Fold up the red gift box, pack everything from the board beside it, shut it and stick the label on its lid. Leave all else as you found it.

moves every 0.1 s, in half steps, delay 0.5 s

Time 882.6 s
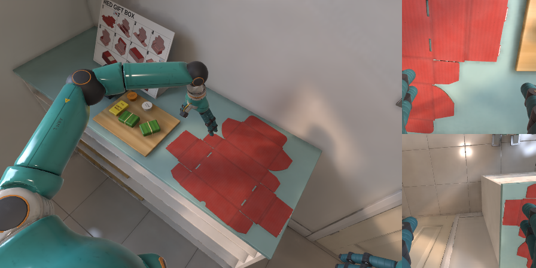C556 R595632252500600500419500559126t500425646i512574647m488574647e566580183 L506678384507600503422504563126t500575645i512426647m488426647e431616360

R499504504503500503500
R495508509506498506500
R493512515511496510500e504508495
R489516520517494512500e505508491
R487520525520494515500e508514488
R486522531525494519500e512520489 L500498500
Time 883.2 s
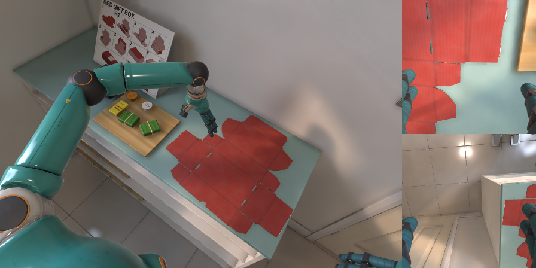C556 R595632252500600500419500559126t500425646i512574647m488574647e566580183 L506678384507600502423504564126t500575645i512426647m488426647e431616360

R486524537530494523500e515526486
R483520545536496524500e516530484
R481518551540498526500e516532484
R486516556544502525500e520540483
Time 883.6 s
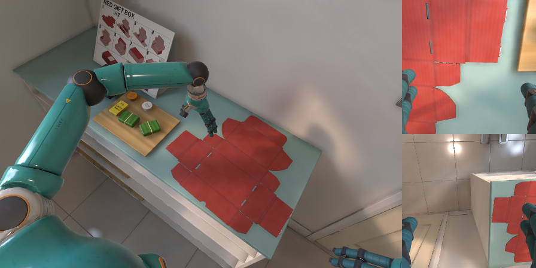C556 R593635255493599508418490556126t500425646i512574647m488574647e568582182 L506678384507600502423504564126t500575645i512426647m488426647e431616360

R490508562548506526500e520542483
R496506564550510527500e521546486
R506504565552516528500e523550488
R519502565552522528500e522550490
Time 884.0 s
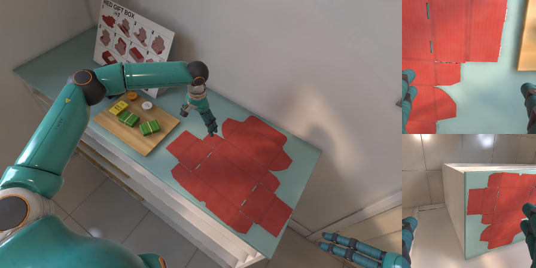C556 R589640265474591532420461546126t500425646i512574647m488574647e570586180 L506678384507600502423504564126t500575645i512426647m488426647e431616360

R532510563548530526500
R543520560542538526500
R553534555533544528500e523562501
R560554547525548527500e522564505
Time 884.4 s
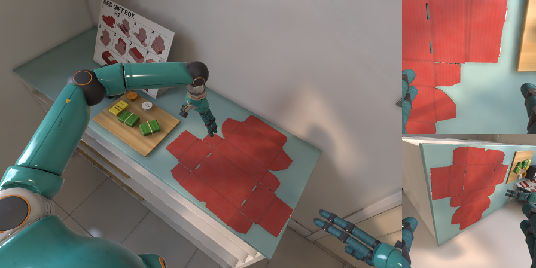C556 R587641279461567563433432531126t500425646i512574647m488574647e575596176 L506678384507600502423504564126t500575645i512426647m488426647e431617360

R563578539513550525500e521562513
R557606531500552525500e520564517
R543628524488548523500e517566518
R525644519476542515500e518566527
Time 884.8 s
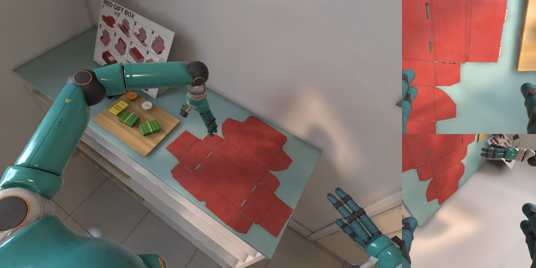C556 R594643293470534589455413518126t500425646i512574647m488574647e580607175 L506678384507600502423504564126t500575645i512426647m488426647e431616360

R505642523467530504500
R484612535467512491500e516556547
R471570551476494484500e514544553
R464532566485484482500e512538561
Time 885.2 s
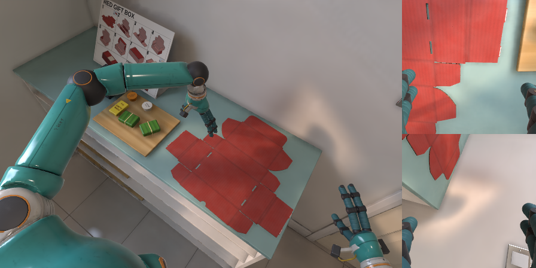C556 R608662302499525597480405524126t500425646i512574647m488574647e584621178 L506678384507600502423504564126t500575645i512426647m488426647e431617360

R457504579492478480500e510530564
R451490585498474480500e509522570
R449484586498472480500e507514574
R450482583492472480500e506500580
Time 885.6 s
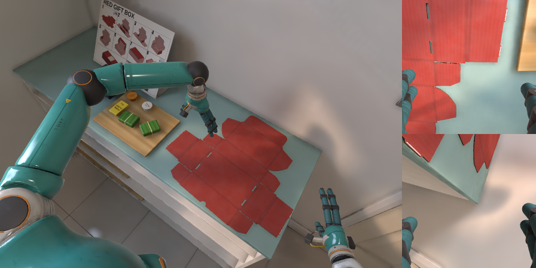C556 R608689308514545588486413546126t500425646i512574647m488574647e588635186 L506678384507600502423504564126t500575645i512426647m488426647e431616360

R457494566478472478500e504492579
R466504546466476481500e501480574
R479510520461482485500t500513506e498472563
R488506498458486486500t500517508e497466547
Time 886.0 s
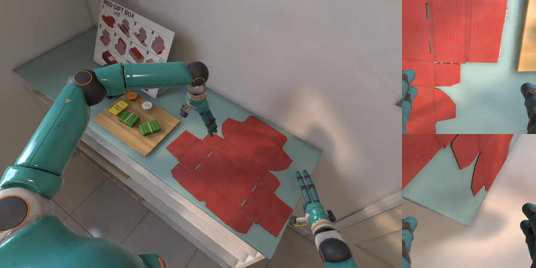C556 R598690325506548588466418546126t500425646i512574647m488574647e590642200 L506678384507600502423504564126t500575645i512426647m488426647e431616360

R496504480458490488500t500515507e498466539
R507504466457492490500t500502501e498466533
R507496465459490491500t500497499e496464526
R503488465463490492500e495464528
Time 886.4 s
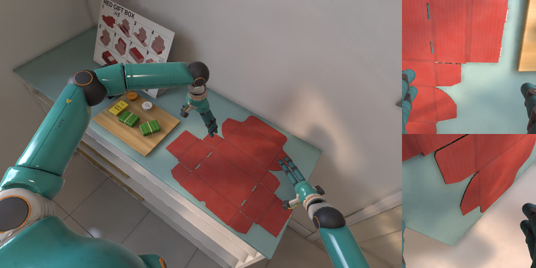C556 R592691335499562579447433552126t500413639i512574647m488574647e591640216 L507678384507600502423504564126t500575645i512426647m488426647e431617360

R499486464465490493500e494468525
R499482464466490495500e494472525
R500476466472492497500e494470519
R498480468473492498500e494476517
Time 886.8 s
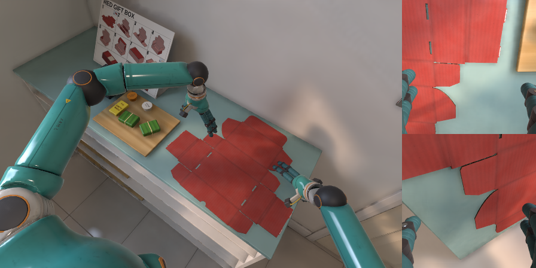C556 R590692332500583555436457564126t500429647i512574647m488574647e591633225 L506678384507600502423504564126t500575645i512426647m488426647e431617360

R499476472476492496500e494476513
R497480476480492498500e495480515
R498480480484494499500
R499486483487496500500
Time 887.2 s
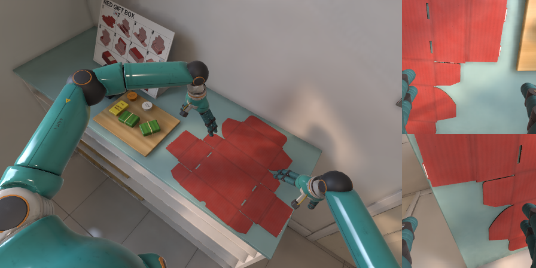C556 R590689322501596529429480567126t500425646i512574647m488574647e590626231 L506678384507600502423504564126t500575645i512426647m488426647e431616360

R497488489489498501500
R499494491494498500500
hold
hold
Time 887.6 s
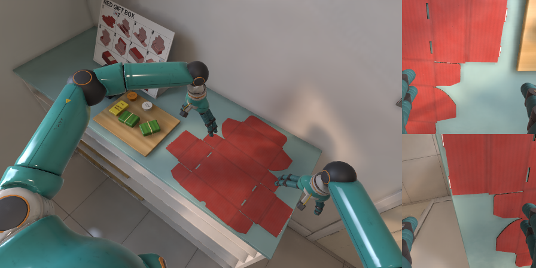C556 R590684316502599513424493565126t500425646i512574647m488574647e589620234 L506678384507600502423504564126t500575645i512426647m488426647e431616360

R500498500
hold
hold
hold
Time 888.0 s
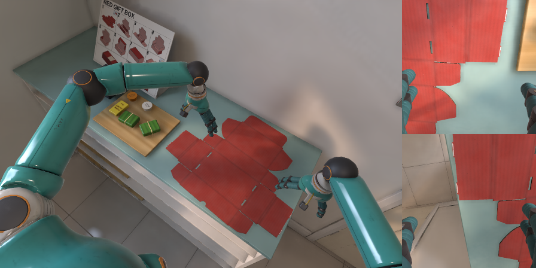C556 R590682313501600507423497564126t500425646i512574647m488574647e588619235 L506678384507600502423504564126t500575645i512426647m488426647e431616360

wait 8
R506534513498500499500t500508500i500492500m500492500 L505532510t500492500i500508500m500508500
R511566525t500512500i500488500m500488500 L510564522t500488500i500512500m500512500
R514578528i500489500m500489500e491536535 L512580527t500489500i500511500m500511500
R513568525t500508499i500490499m500490499e490530530 L513570525502500501500t500491499i500511499m500511499
R508556520t500506499i500489499m500489499 L510556520t500493500i500511500m500511500
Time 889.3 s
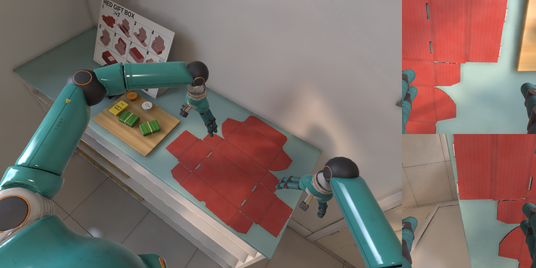C556 R590682313501600507423496564126t500425646i512574647m488574647e588619235 L506678384507600502423504564126t500575645i512426647m488426647e431616360

R506544515t500506500i500489500m500489500 L506544515t500494500i500511500m500511500
R505522510t500506500i500488500m500488500 L503522509t500494500i500512500m500512500
Rt500507500i500487495m500487495 L501508504500498500500t500493500i500512500m500512500
Rt500508500i500488492m500488492 Lt500493500i500512500m500512500
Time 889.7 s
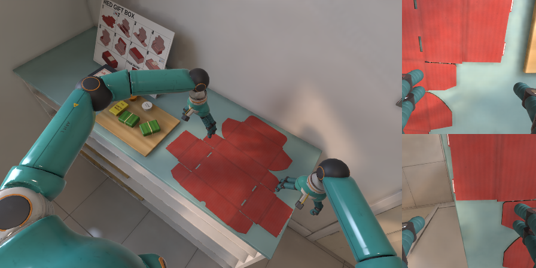C556 R592693318501600506423497564110t500436646i512563647m488563647e587624240 L508689388507600502423504564110t500564646i512437647m488437647e435623360

Rt500509500i500487485m500487485 L501500498500500500500t500492500i500512500m500512500
Rt500509497i500489488m500489488 Lt500491500i500512500m500512500
Rt500509494i500490493m500490493 Lt500491500i500512500m500512500
Rt500509490i500491498m500491498 Lt500491500i500512500m500512500
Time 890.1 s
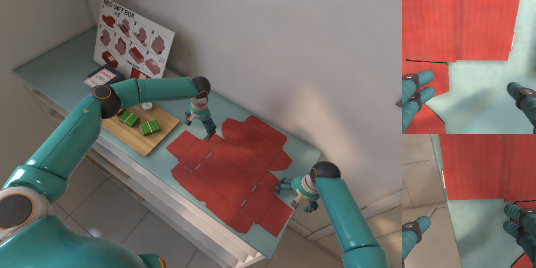C556 R593702321502600506423497564092t500442646i512551647m488551647e585629244 L510698391506600502423503564091t500557646i512449647m488449647e439628359

Rt500513486i500494499m500494499 Lt500489500i500505500m500505500
Rt500511489 Lt500488500i500505500m500505500
Rt500509494i500498500m500498500 Lt500488500i500503500m500503500
Rt500506498i500499500m500499500 Lt500498499
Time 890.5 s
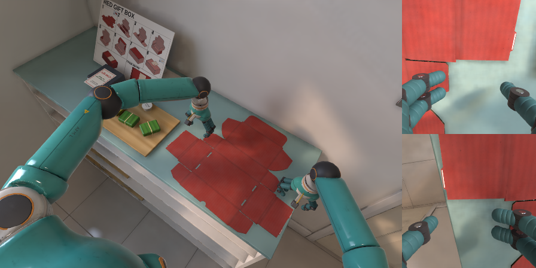C556 R593702321502600506423497564062t500454645i512532633m488532633e585629244 L510699391506600502423503564065t500547646i512465647m488465647e439629358

Rt500505500 Lt500490497i500509498m500509498
Rt500502501 Lt500498500i500501500m500501500
R500506500t500502500 L500506500t500494499i500504499m500504499
R503520499t500501500 L500520500t500487496i500508497m500508497
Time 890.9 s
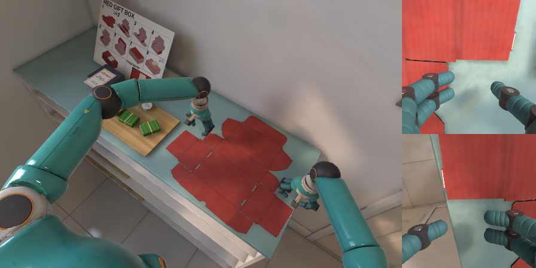C556 R593702321502600506423497564041t500467633i512524631m488524631e585629244 L510699391506600502423503564045t500536646i512474647m488474647e439629359

R503528499 L500530500t500499501i500497501m500497501
R503524497 L501524498i500495501m500495501
R502514494 L500514494i500493502m500493502
R502506488 L502506488
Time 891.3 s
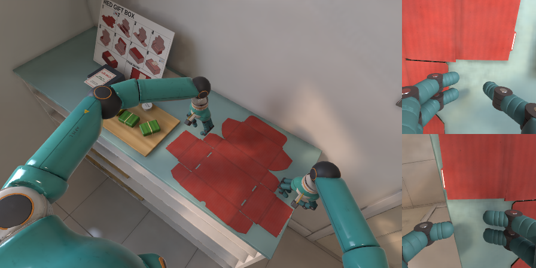C556 R593702321502600506423497564032t500475629i512523631m488523631e585629244 L510699391506600502423503564027t500525644i512480646m488480646e439628359

R500502481 L500508481
R497500476 L495508475
R495500471 L493506468t500501500
R493500464 L493506458
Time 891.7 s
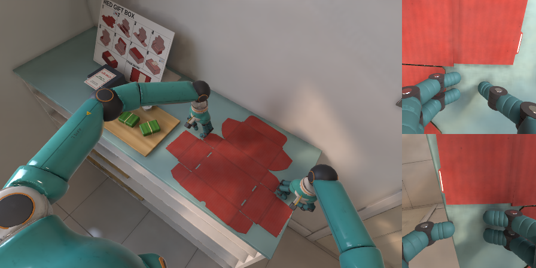C556 R594707321502600506423497564031t500476629i512523631m488523631e585632244 L510703391506600502423503564024t500521645i512480646m488480646e440631358

R493500464 L493506456e482490505
R493500468 L493504464
R495496482 L494500479t500500501
R498484499 L497488497i500499500
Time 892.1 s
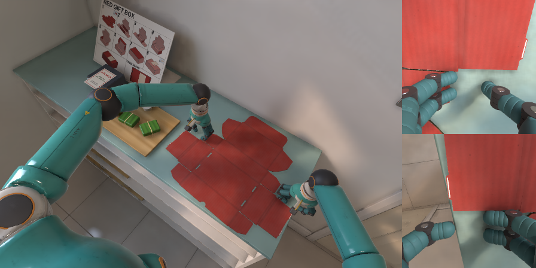C556 R593708317502600506423497564031t500476629i512523630m488523631e587632241 L510703388506600503423503564029t500524645i512477647m488477647e438631359

R499478510 L498482506
hold
hold
Lt500499499
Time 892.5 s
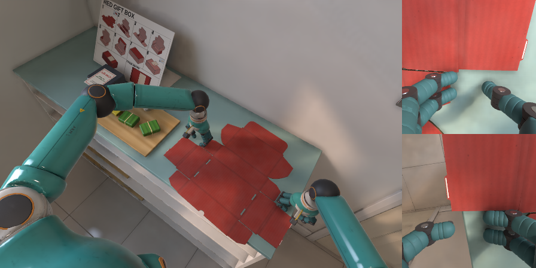C556 R592708309502600507423497564031t500476629i512523630m488523631e589630233 L509703380506600503423503564030t500525645i512478646m488477647e434629360

R500500500
R501492517502500501500 L516492497503500497500t500507500i500493500m500493500
R504474552510498501500e491492533 L549474493512500489500t500516500i500485500m500484500
R507464582516498503500e484494549 L578466488520500483500t500523500i500477500m500477500
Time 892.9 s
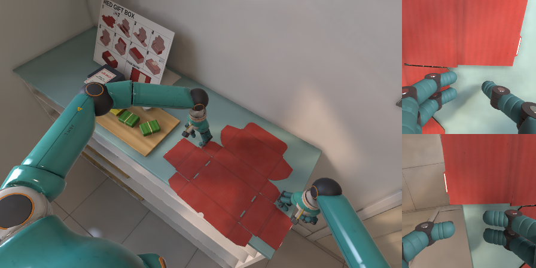C556 R592705310502600506423497564031t500476629i512523630m488523631e589629233 L508701380506600503423503563030t500525646i512477647m488477647e434627360

R508474597516498501500e476506561 L588476487523498480500t500526500i500474500m500474500
R510490598516498501500e472516567 L591494486523498480500t500521500i500478500m500478500
R510508592516498501500e469526563 L583512485521500482500
R510516579516500501500e469528555 L569516487518500483500
R506518559513500500500 L552514490513500485500
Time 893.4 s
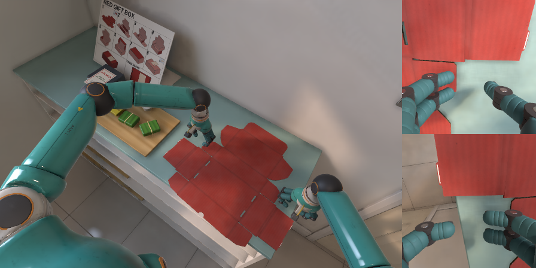C556 R592703313501600508423496564031t500476629i512523630m488523631e588628236 L511700380508600505423504564036t500528646i512474647m488474647e435626359

R503514535508500501500 L532514492509500490500
R501506515 L513508498
L503502499
hold
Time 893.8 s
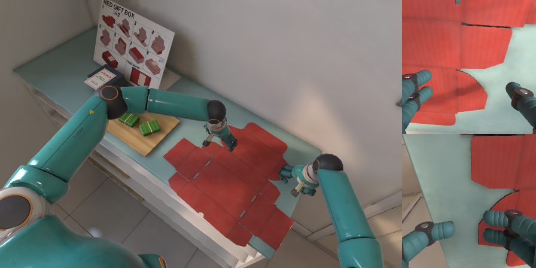C556 R594699336499598521422486561031t500476629i512523630m488523631e582631250 L532697376523595522423504564095t500557646i512444647m488444647e446626356

hold
R499512502 L499514502
R497522503 L497526503
R497522503 L497532503
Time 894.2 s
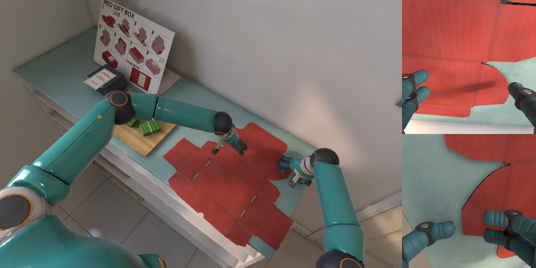C556 R595702345498596527422481560031t500476629i512523630m488523631e578635257 L540699375530591529423505564099t500559646i512442647m488442647e450629354

R499514504 L499526502
R494508506 L498522499
R490506511
R487502515
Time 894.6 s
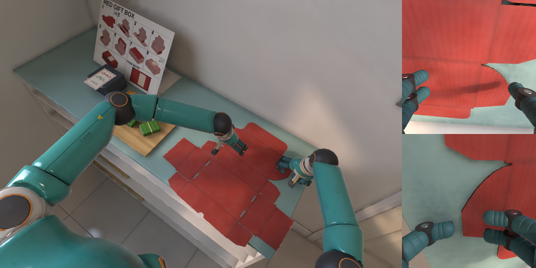C556 R595704345498596527422482560031t500476629i512523630m488523631e578635257 L540701375530591529423505564099t500559646i512442647m488442647e450629354

R486502517
R490500511
R491500510t500503500
R493496508502498501500
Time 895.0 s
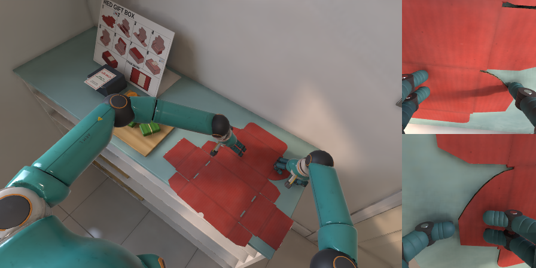C556 R593706346498596527422481560031t500476629i512523630m488523631e576637258 L540703376532590529423506564099t500559646i512442646m488442647e449631354

R494492506503498499500t500505499
R494488506t500506499
R494484506504500499500t500507498
R491480508504500499500t500508497 Lt500500499i500499501
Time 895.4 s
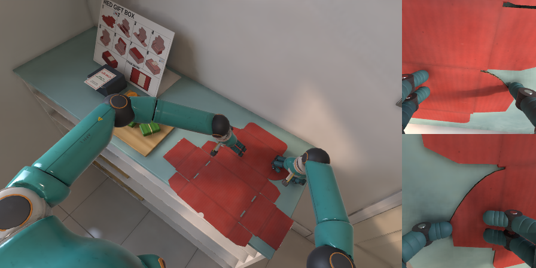C556 R592706347499596527422482561034t500472630i512523630m488523631e575638260 L540703375532590529423506564100t500559646i512442646m488442647e449631355

R489478509505500497500t500509497
R486476512505500497500t500509496
R483476513505498497500t500510496
R480478515505498497500 Lt500499501
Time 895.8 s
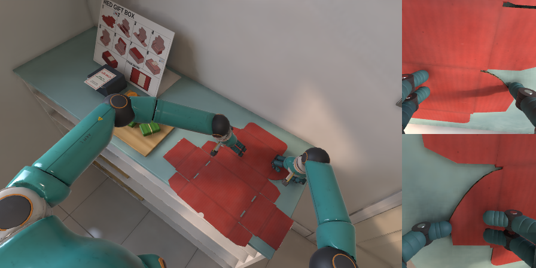C556 R592705347500596528422483560035t500472631i512523630m488523631e576637259 L540703375532590529423506564100t500559646i512442646m488442647e449631355

R479482518504500499500t500510496e499484502
R477488520504500499500e497486503
R475492517504498499500
R489500507499498504500
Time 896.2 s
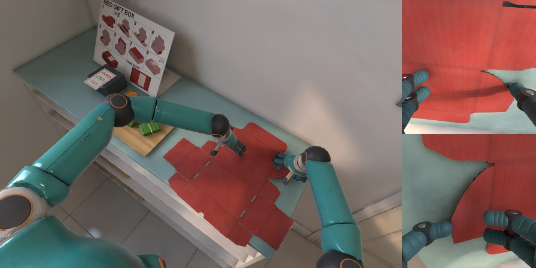C556 R591700348503595531422483560034t500473631i512523630m488523631e578634257 L540703376532590529424507564100t500560645i512442646m488442647e449631355

R506510494494498511500t500503501 Li500499502
R520514485t500499502
R527512482t500495503 L498518499i500499501
R525514481t500494502 L499502497
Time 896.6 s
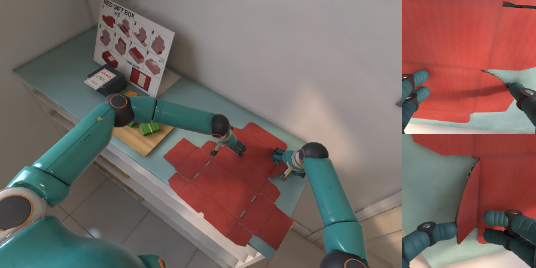C556 R588695350505594534421483559027t500479627i512523630m488523631e578631257 L540703376532590529423507564100t500559645i512442646m488442647e449632355

R522512484499502502500t500495502 L497484491503500503500e502480501
R517506493500510506500 L489474456509500497500
R509504499501518509500 L479474422514498490500i500501500
R504508501501520511500 L473490403515498486500t500501500i500501499
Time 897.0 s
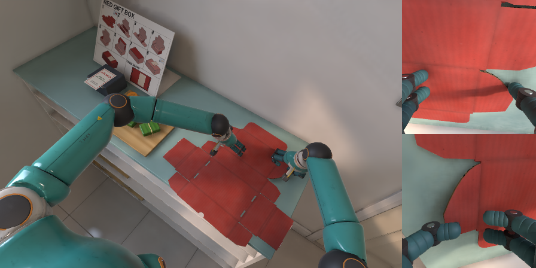C556 R590696349501595532421480558024t500482627i512523630m488523631e578632257 L540703376532590529424507564099t500558646i512442647m488442647e449631355

R504510501500520513500 L472500398515498486500
R506510502498522512500 L473504396515498486500
R503508503498522512500 L475502395516498484500e520512492
R503508503501520511500 L474502393518498485500e534518486
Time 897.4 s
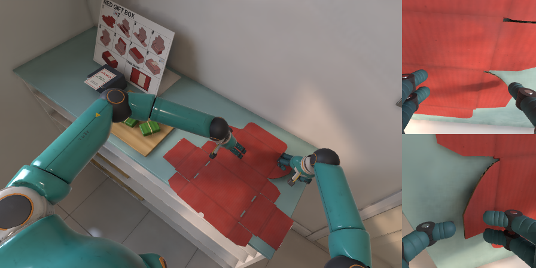C556 R594699346499595532425478562030t500476630i512523630m488523631e580633254 L538699369533589532424505564100t500559646i512441647m488442647e447628356

R504510501501520511500 L473506396516498484500e545526479
R504510501500522513500 L479518417513498487500
R504508501500522513500 L484528446509498492500
R504510501500520513500 L492534474
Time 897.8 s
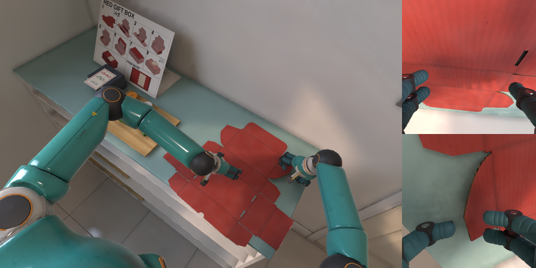C556 R595700346496594533436473572030t500476630i512523630m488523631e579635255 L533698350541581542423506564100t500559646i512442647m488442647e445627357

R506510502501520511500 L496534492
R504510501501522511500 L498524499500500500500
R503510503501518511500 L497522501t500499500
R496504507508498507500
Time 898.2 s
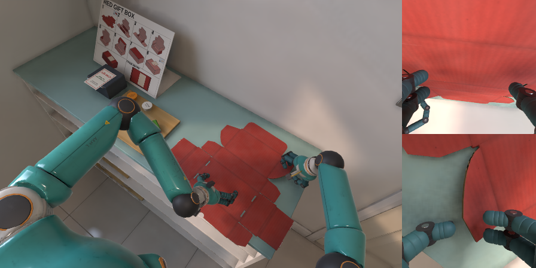C556 R596701347493594534453467582030t500476630i512523630m488523631e578637256 L527700328550569552423508564100t500559646i512442647m488442647e453632353

R489500509516478501500e513504479
R485496508521470499500 Lt500499501
R482494509522468497500 Li500501501
R482496509520468496500
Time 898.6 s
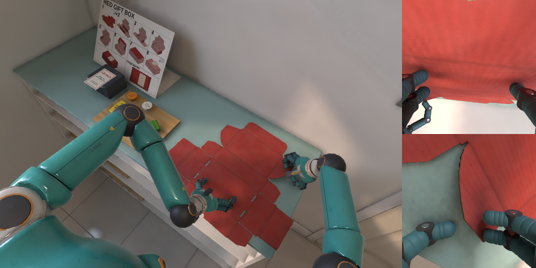C556 R596703347490593535470463588030t500476630i512523630m488523631e578638257 L527702326551567554423507564101t500560645i512442646m488442647e456637351

R485498506520468496500 Lt500498501
R488496504519468494500
R489498503517468493500
R489498503518468491500
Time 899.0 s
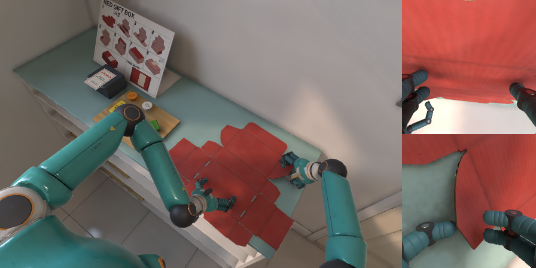C556 R594703348484589543460454579030t500476630i512523630m488523631e580640253 L527702326551567554423507564101t500560645i512441646m488442647e456637351

R489498503517470493500
R493498502510480495500t500500499
hold
hold
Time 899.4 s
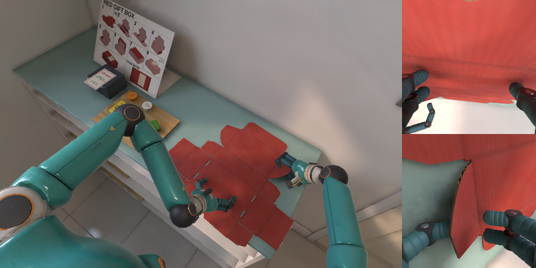C556 R590702350475582552439445557030t500476630i512523630m488523631e581644250 L527702326551567554423507564100t500560645i512442647m488442647e456637351

Lt500497501
hold
hold
R501502503t500501500 Li500502501
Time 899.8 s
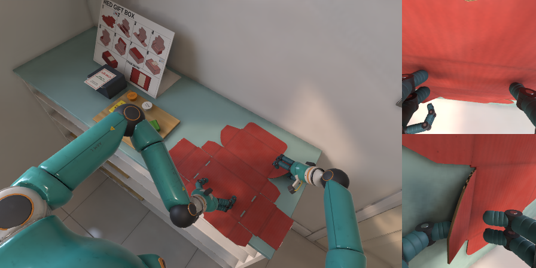C556 R588701350470578554427444540031t500476629i512523630m488523631e581647248 L527702326551567554423507564100t500560645i512442647m488442647e456637351

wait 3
R506502502500508506500i500495500m500495500
R510502503501518511500t500500501
R512504502500520513500t500499500i500495500m500495500 Li500502500
R512504502498518512500i500495500m500495500 Lt500497501
R510504501499514508500i500495500m500495500
R506504500501510504500t500499500i500495500m500495500
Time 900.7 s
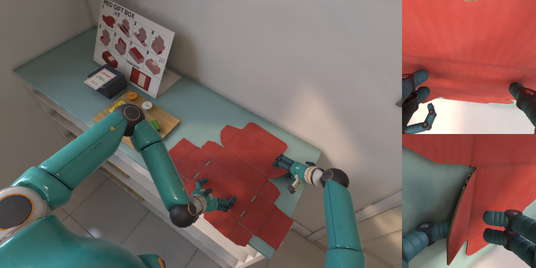C556 R588701350470578554427444540031t500476629i512523630m488523631e581647248 L527702326551567554423507564100t500560646i512442647m488442647e456637351

Ri500495500m500495500
Ri500495500m500495500
R502502501499500502500i500495500m500495500 Li500503501
Ri500495500m500495500
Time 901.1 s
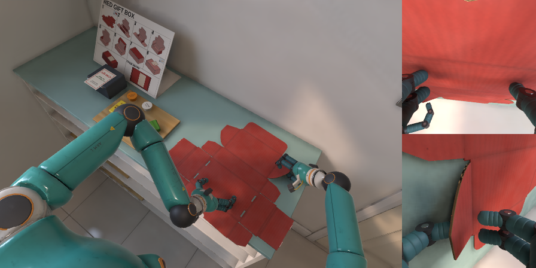C556 R590701350471575559439438550024t500476629i512517631m488517631e582648247 L527702326551567554423507564100t500560646i512442646m488442647e456637351

Ri500495500m500495500
Rt500502501i500498500m500498500 Lt500496501
Rt500507499i500498499m500498499 Lt500496500
R501500503501498498500t500512497i500496497m500496497
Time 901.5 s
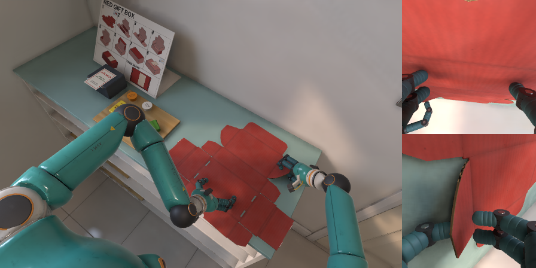C556 R590701350472575560441437551018t500476629i512511631m488511631e582648246 L527702326551567554423507564100t500560646i512441646m488442647e456637351

R500486500504494493500t500513495i500493496m500493496
R497470497510486489500t500510496e513480481
R493456489514478482500t500508497i500493497m500494498
R487446481519472475500i500492496 Lt500496501
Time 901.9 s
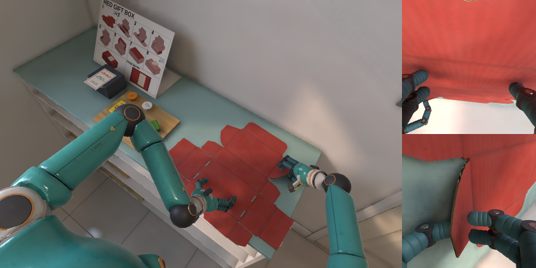C556 R590701350471575560442437551014t500476629i512506631m488507631e582648246 L527702326551567554423507564100t500560646i512442647m488442647e456637351

R482442471521466467500t500508497i500491496m500493497
R478440465524464464500i500491495m500492496 Li500504500
R474444458524464464500t500509495i500490494 Li500504501
R469450452523464463500t500510494i500489493 Li500505501
